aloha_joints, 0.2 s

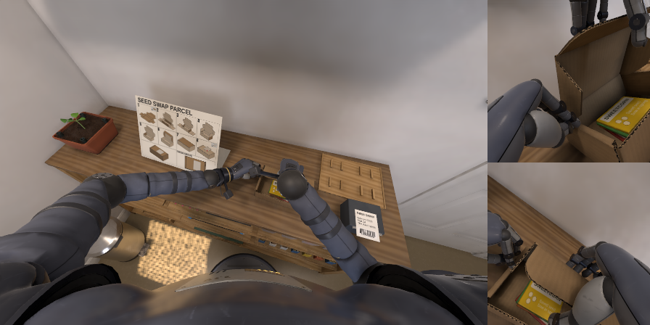R joints 6 19 -36 126 -17 -96 54, 434 -141 981, 9 -2 -100, 94 -31 9, 70, tips 15 4 124, 21 89 125, 4 89 126, -12 90 122, -27 90 109. L joints 50 26 -99 76 53 17 20, 496 -64 893, 11 -64 -76, -54 61 -58, 0, tips 13 -50 121, 22 -48 125, 3 -54 126, -13 -47 121, -28 -49 109. Torso joints 848. Base. Head 0 56. Camera 118 1 1548, 56 0 -83, 0 -100 0
[0.872, 0.453, -1.736, 1.331, 0.916, 0.294, 0.357, 0.00, 0.013, -0.050, 0.121, 0.022, -0.048, 0.125, 0.003, -0.054, 0.126, -0.013, -0.047, 0.121, -0.028, -0.049, 0.109, 0.096, 0.324, -0.634, 2.207, -0.294, -1.668, 0.935, 0.73, 0.015, 0.004, 0.124, 0.021, 0.089, 0.125, 0.004, 0.089, 0.126, -0.012, 0.090, 0.122, -0.027, 0.090, 0.109, 0.848, 0.000, 0.000, 0.000, 0.001, 0.976]

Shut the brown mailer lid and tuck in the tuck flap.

[0.867, 0.435, -1.753, 1.297, 0.913, 0.292, 0.364, 0.00, 0.016, -0.048, 0.122, 0.021, -0.044, 0.124, 0.004, -0.051, 0.124, -0.013, -0.047, 0.121, -0.028, -0.049, 0.109, 0.096, 0.320, -0.637, 2.204, -0.295, -1.669, 0.937, 0.71, 0.015, 0.005, 0.124, 0.021, 0.087, 0.126, 0.004, 0.088, 0.125, -0.012, 0.090, 0.122, -0.028, 0.092, 0.108, 0.847, 0.000, 0.000, 0.000, 0.002, 0.976]
